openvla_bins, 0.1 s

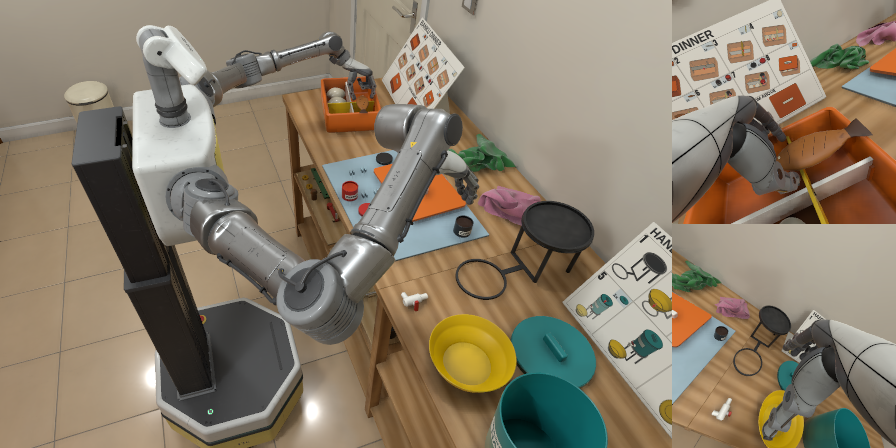R 211 -56 996, -1 70 72, 96 -20 20, 104, tips 9 -10 133, 25 112 135, 7 113 135, -11 113 131. L 104 -494 1840, 10 85 52, -99 12 0, 32, tips 13 -17 134, 16 -84 135, 7 -47 80, -11 -44 71. Base. Camera 1919, 0 -69 -72

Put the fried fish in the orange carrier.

128 128 128 128 128 128 255 128 128 128 128 128 128 128 128 128 128 128 128 128 129 129 128 128 128 79 128 128 128 128 128 128 128 128 128 128 128 128 128 128 128
